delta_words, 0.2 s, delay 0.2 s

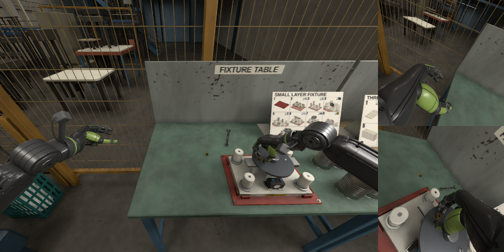R 301 444 380, 1 100 1, -42 0 91, 21, tips 15 29 125, 24 65 125, 6 65 125, -10 40 66, -22 39 59. L -304 351 407, 61 57 55, 67 -1 -74, 63, tips 15 -8 124, 24 -86 126, 6 -86 125, -10 -40 66, -21 -39 59. Base. Camera 583, 0 60 80, 100 0 0

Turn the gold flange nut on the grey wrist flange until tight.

R down 1 tipaway 0 close 12t500506499i500496500m500495499r500499499l501500500 L right 0 tipaway 0 open 1t500500500i500500500m500501500r500500500l500500500 B500500500
